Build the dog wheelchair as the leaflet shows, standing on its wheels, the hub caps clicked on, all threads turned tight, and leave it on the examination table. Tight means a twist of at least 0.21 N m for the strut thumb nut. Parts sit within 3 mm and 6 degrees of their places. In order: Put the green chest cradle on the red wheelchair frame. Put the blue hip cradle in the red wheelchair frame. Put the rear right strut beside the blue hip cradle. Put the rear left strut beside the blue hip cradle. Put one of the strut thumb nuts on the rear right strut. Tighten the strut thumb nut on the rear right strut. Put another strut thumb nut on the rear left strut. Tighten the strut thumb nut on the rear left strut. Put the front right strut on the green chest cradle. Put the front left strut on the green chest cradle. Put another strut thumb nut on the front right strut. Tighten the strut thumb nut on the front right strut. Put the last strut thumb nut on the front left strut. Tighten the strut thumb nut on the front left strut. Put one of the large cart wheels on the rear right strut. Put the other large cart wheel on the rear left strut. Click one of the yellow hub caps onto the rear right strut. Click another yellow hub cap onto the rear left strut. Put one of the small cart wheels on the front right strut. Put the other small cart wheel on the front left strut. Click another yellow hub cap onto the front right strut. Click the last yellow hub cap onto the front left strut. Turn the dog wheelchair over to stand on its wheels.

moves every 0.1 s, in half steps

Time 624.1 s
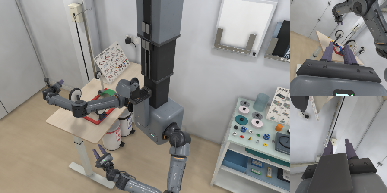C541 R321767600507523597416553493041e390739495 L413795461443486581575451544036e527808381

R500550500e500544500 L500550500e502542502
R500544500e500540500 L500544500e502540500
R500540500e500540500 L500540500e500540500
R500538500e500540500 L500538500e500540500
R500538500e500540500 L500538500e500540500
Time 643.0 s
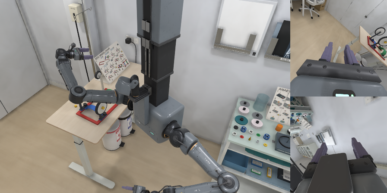C541 R391704611584522549454484587082e385723511 L461801387414539533517462591039e593754376

R521388420527528482500 L568484401485486494500
R522392416529530482500 L566482402487488494500e537436536
R522394414531532480500 L562480406487488494500e526448532
R523396410531532478500 L552480420488490496500e520458527
R524400404531532478500 L541484435490492497500
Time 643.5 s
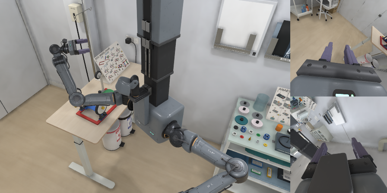C541 R397675587597496526475465590082e378743521 L478795362413546518506473596039e602736385

R524406398532532476500 L531488450492494499500
R525408394534534476500 L524488459494496499500
R526414388536536475500 L514494476
R526422387538536473500
R527432381540538471500
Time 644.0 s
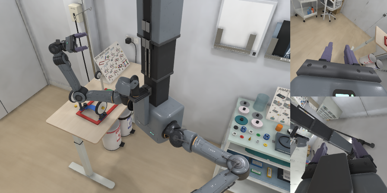C541 R403652557595472489491440580082e377753546 L482793354413547514503477597039e603733387

R527440377540538471500
R526454374543538470500
R524466372543538470500
R523482376543538470500
R521496380545538468500
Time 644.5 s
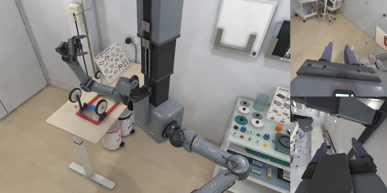C541 R410643523575461446494415553082e385751573 L482794354413547514503477597039e603733387

R520512384545536468500
R520528388545536468500
R517546391545536468500
R516560399547534468500
R513578405547532468500
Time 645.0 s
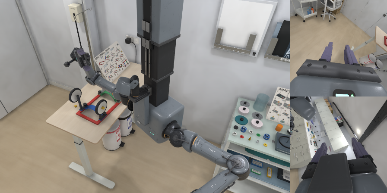C541 R415654493542474413477404517082e393745587 L482794355413547514503477597039e603733387

R510590413545530470500
R508590430538524473500
R507580450532520476500
R503568464525516481500
R502552474518510488500
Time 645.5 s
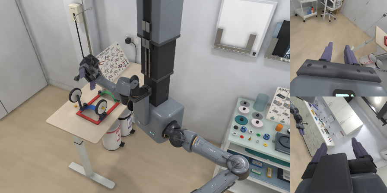C541 R417676477522495403457410495082e394744588 L482794355413548514503477597039e603733387

R500530486511506493500
R501508496504502499500
Re503496505
R500500502
hold
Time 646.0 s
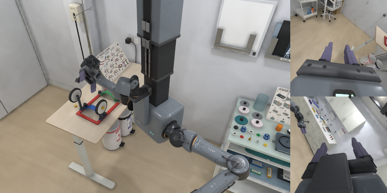C541 R417678476520497402455411493082e394743588 L482794355413547514503477597039e603733387

hold
hold
B500501497
B500501492
B500502487
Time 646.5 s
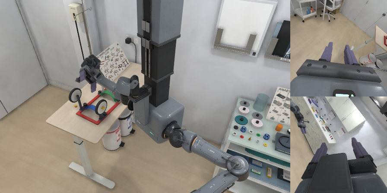C541 R417678477519497402455411494082e396743589 L480794355413548515505477597039e602733385

L500500500 B501503482
B501504476
B501504470
B501505465
R500500500 B501506461
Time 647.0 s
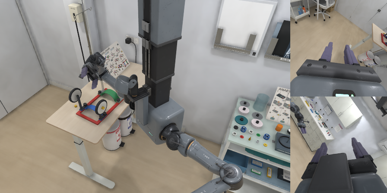C541 R416678486508497400455411499082e406743598 L465794357416547525515477596039e592733375

B501506457
B502507452
B502508447
B502508442
B502509439
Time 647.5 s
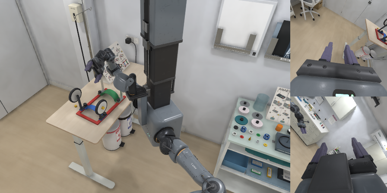C541 R418678501487497401455411508082e430743613 L440794365422548541534477591039e568733358

B502509436
B502510432
B503510429
B503511426
B503511424
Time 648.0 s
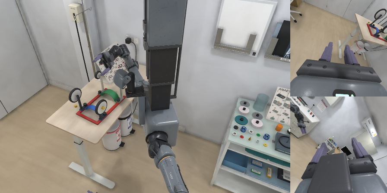C541 R424678520461497408459411520082e465743625 L409794383437547561558477578039e531733342

B503511422
B503512420
B503512418
B503512417
B503512416
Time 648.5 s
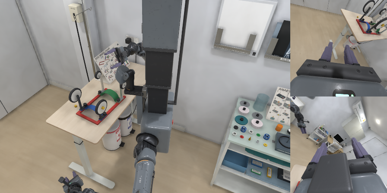C541 R438678540434497425467411532082e509743626 L381794414459548578579477556039e485733337

B503512416
B503512416
B503512416
B503512417
B503512418
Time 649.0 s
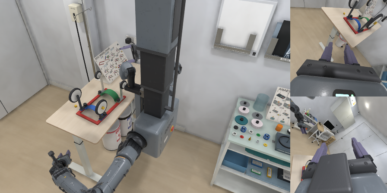C541 R458678554414497450479411540082e553743613 L364794454486548587593477528039e437733347

B503512420
B503512421
B503511423
B503510425
B502510428
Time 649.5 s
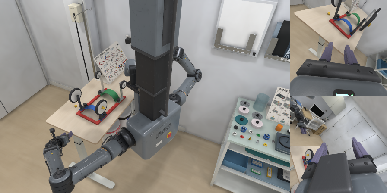C541 R480678561403497477492411545082e589743589 L360794493512548587597477499039e398733370

B502510431
B502510435
B502509439
B502508442
B502508446
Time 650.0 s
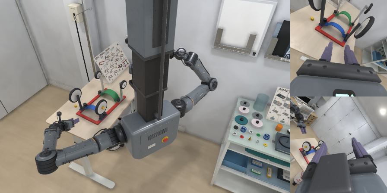C541 R498678562400497501503411545082e611743562 L365794525533548582594477476039e372733397

B502508450
B502507455
B501506460
B501505464
B501504470
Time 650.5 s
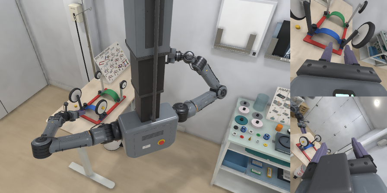C541 R510678560402497517510411544082e622743541 L373794544545548575589477461039e359733418

B501503475
B500503480
B500502485
B500501491
hold
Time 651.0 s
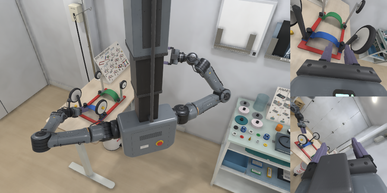C541 R515678558403497523513411544082e626743531 L377794551550548573587477456039e355733427

hold
hold
R500504500 L500504500
R500514500e500514500 L500514500e500514500
R500530500e497530504 L500528500e500530500
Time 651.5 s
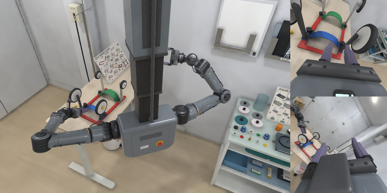C541 R514681558403497523513411544082e626744531 L377796551549548573587477456039e354734428

R500544500e503540494 L500542500e500540502
R500550500e511542481 L500552500e497544504
R500542498e506538489 L500544500e500540502
R500538500e500538500 L500538500e500538500
R500536500e497538504 L500536500e500538498
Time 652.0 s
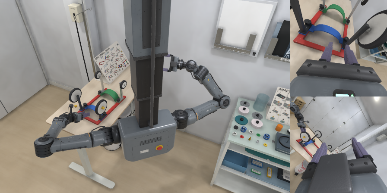C541 R514693558403497523513411544082e627755529 L377808551550547573587477456039e354746428

R500538502e500536500 L500536500e500536500
R500534500e500534500 L500536500e500534500
R500534500e500536502 L500534500e500534500
R500528500e494534511 L500528500e502532498
R500514500e489524521 L500514500e503524496
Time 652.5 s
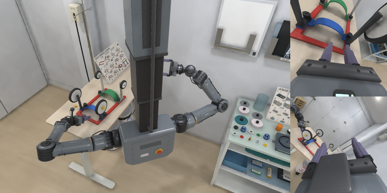C541 R514702558403497523513411544082e627765530 L377817551549548573587477456039e354755428

hold
hold
hold
hold
L474502513503498505500
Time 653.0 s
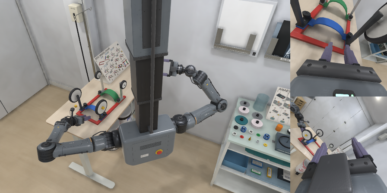C541 R515701558403497523513411544082e626766531 L376817551549547573587477456039e355757427

L446502527505496509500
L422500536507494511500
L409500542508494513500
L401500547508492515500
L396498550506492515503
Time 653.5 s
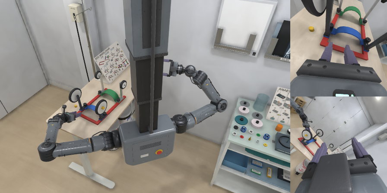C541 R514702558403497523513411544082e626766531 L352817563539547579591491460039e351765434

L396494552506492515500
L397494556504492513500
L404498563503496510500
L423502572501500508500
L456510585499504506500
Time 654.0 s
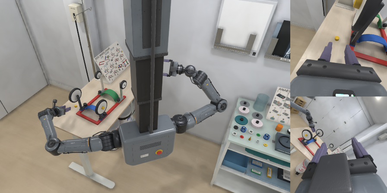C541 R514702558403497523513411544082e626766532 L328817580532548582593501463042e348786457

L491520592497510504500
L522528586496514501500
L540530574496514499500
L535534551498510500500
L522536529
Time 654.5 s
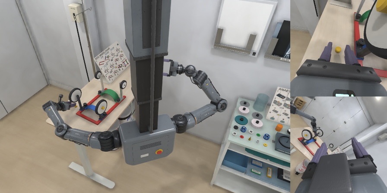C541 R515701559403497523513411544082e626766531 L335825600541549576588500452042e354786488

L510524512
hold
hold
hold
L501506504
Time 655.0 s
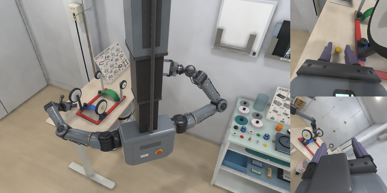C541 R514702558403497523513411544082e626766531 L335827601541550577588500453042e355788489

L505514507498502500500
L509520509
L507522511500500500460
L503522506500498500460
L503514505500500500460
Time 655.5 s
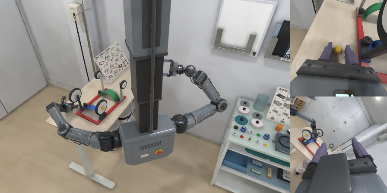C541 R514702558403497523513411544082e626766531 L337832603541550576588500453042e356789492

hold
L500500502
L500500500500500500471
hold
hold
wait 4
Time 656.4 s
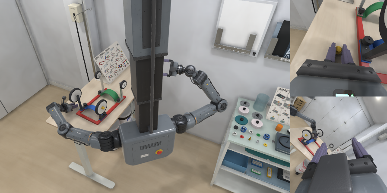C541 R514702558403497523513411544082e626766531 L337833603542550576588500452023e357789492

L495468493498498500500
L484440484496496499500
L454440453488490498500
L428454421482482496500
L422456406478478495500
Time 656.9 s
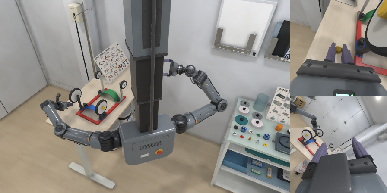C541 R514701559403497523513411544082e626766531 L328821593536556575592495460023e353782485

L426450407477476495500e484450453
L433438416475470494500e486440454
Re500500498 L441428431473464494500e495432465
L472426486474464500500e502440500
L506428545479466507500e513452538
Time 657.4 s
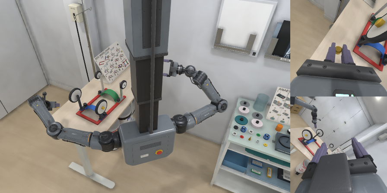C541 R514702558403498523513411544082e626766531 L311803575517571568598485491023e350767476

L536434590488476512500e519460555
L552444604498488514500e522464558
L561450601504496517500e522470556
L565450598506498517500e525476554
L573448595508502517500
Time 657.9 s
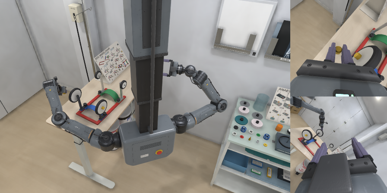C541 R514702558403497523513411544082e625766532 L325788601499574567600498504023e356758491

L578448592508504517500
L581448584510506518500
L586448579510508518500
L591448571510510518500
L595446568512512518500
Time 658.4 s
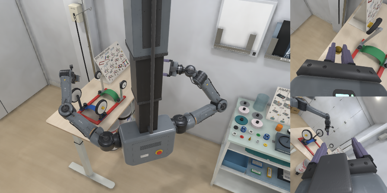C541 R514702558403497523513411544082e626766532 L349773623492567573599515497023e365752504

L598448562511512520500
L603448555511512520500
L608452550511514520500
L611454542511516522500
L614456536511518524500
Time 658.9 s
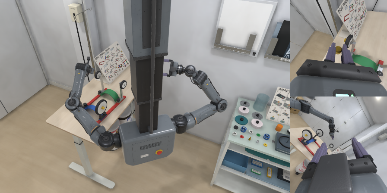C541 R514702558403497523513411544082e626766532 L379759638490557582593534488023e375747513

L619460529511518524500
L622468521511518524500
L625472514511520526500
L626480506508522529500
L628490498508524531500
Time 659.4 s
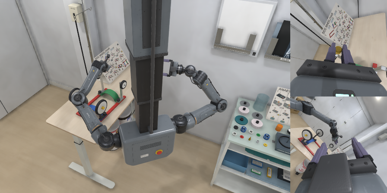C541 R514702558403497523513411544082e626766532 L413751642493546588578558476023e384742519

L625500487508524531500
L622510479507524535500
L619524470505526539500
L614538462504526543500
L601556454502526547500
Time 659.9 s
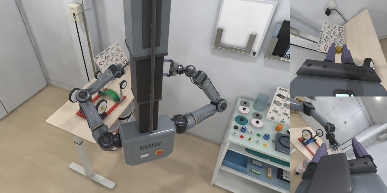C541 R514702558403497523513411544082e626766532 L446755635499539592545582465023e391739522

L586570445499528548500
L563584438499526552500
L542598433496524554500
L518604432492522553500
L495600437493520551500
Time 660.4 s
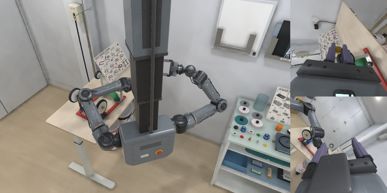C541 R515702558403498523513411544082e625766532 L462779617502541591491591459023e393739523

L474566466495512536500
L464532497496504516500
L477510509497502506500
L491502505
hold
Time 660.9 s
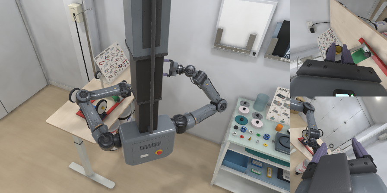C541 R514702558403497523513411544082e625766532 L456789614500543590472587458023e389740522

hold
L497498504500498500500
L495496509500496500500
L493498509
L493500505
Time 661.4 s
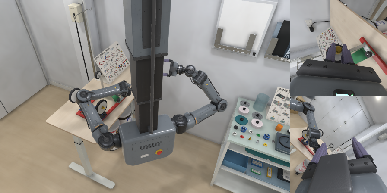C541 R515702558403497523513411544082e626766532 L455788615499543590473587458023e389740522

L489500507
L485500508
L489500507
hold
hold
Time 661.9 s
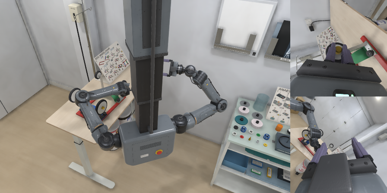C541 R514702558403497523513411544082e626766532 L452788616499543590473587458023e387741521

hold
L498500502500500500516
hold
L498500502
hold
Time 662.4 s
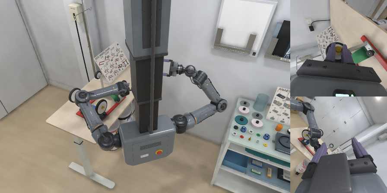C541 R514702558403497523513411544082e626766532 L452788617499543590473587458028e387741521

hold
hold
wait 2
L518494472499498496500
L534490444496496487504
L535492426490490472500
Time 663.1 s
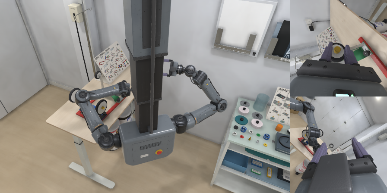C541 R514702558403497523513411544082e625766532 L455787611499545590477587456039e388739521

L527498421482484457515
L516496430479482449500
L508494441479480449518e477484475
L500492456479480449500e472486470
L494490469479480449512
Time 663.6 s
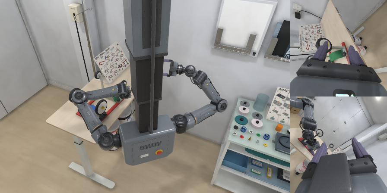C541 R514702558403497523513411544082e626766531 L459785593509559580525577441065e384736516

L486490486477478448500
L478488501477478448511
L471488518477480448500
L463488533477480450500
L456488552476480452500
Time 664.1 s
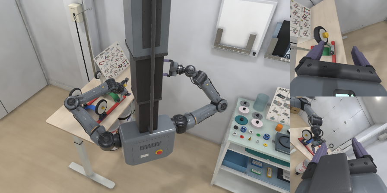C541 R514702558403497523513411544082e626766531 L452782595525568569567539437088e373745510

L450490568476480452500
L449494576478482456500
L455500575481486465500
L480514560487492480500
L503524539495496493500
